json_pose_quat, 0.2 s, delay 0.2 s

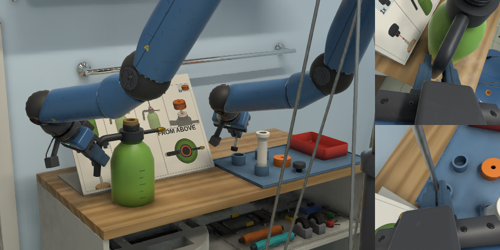R 603 -271 114, 45 -65 -61, -86 -50 -10, 7. L 602 192 129, 15 -69 -71, -98 -18 -3, 22. Base. Camera -645 895 594, 76 -60 -26, -62 -78 -1
{"right": {"position": [0.603, -0.271, 0.114], "rotation": [0.178, 0.766, -0.467, 0.405], "gripper": 0.007}, "left": {"position": [0.602, 0.192, 0.129], "rotation": [0.234, 0.705, -0.597, 0.302], "gripper": 0.022}, "base": [0.000, 0.000, 0.000]}

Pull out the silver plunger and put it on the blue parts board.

{"right": {"position": [0.610, -0.286, 0.108], "rotation": [0.231, 0.760, -0.371, 0.482], "gripper": 0.000}, "left": {"rotation": [0.234, 0.705, -0.597, 0.303], "gripper": 0.000}}
